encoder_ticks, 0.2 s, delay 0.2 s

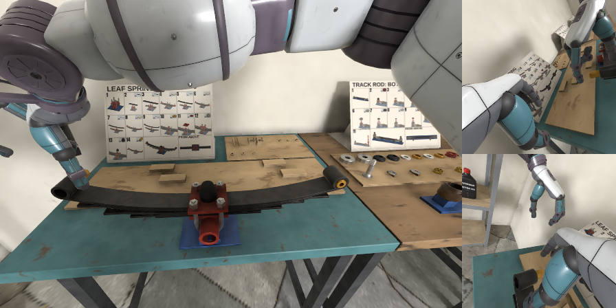R joints 153 7 -97 104 84 -57 61, 604 311 168, -2 4 -100, 71 71 2, 65, tips 21 -1 153, 21 116 155, 9 54 93. L joints -23 97 73 94 128 -62 -43, 711 493 186, 17 -20 -97, -63 73 -26, 57, tips 21 -19 153, 30 -97 155, 6 -96 155. Torso joints 270. Base. Head -4 31. Camera 270 -6 392, 85 -6 -52, -7 -100 0
3792,2129,949,3227,3000,1405,2739,65,21,-1,153,21,116,155,9,54,93,1789,3156,2880,3113,3508,1338,1558,57,21,-19,153,30,-97,155,6,-96,155,270,0,0,2048,2003,2401

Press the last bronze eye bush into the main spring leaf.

3781,2092,978,3234,2930,1253,2945,65,21,0,153,21,116,155,9,54,92,1789,3155,2880,3113,3508,1337,1558,57,21,-19,153,30,-97,155,6,-96,155,269,0,0,2048,2003,2401
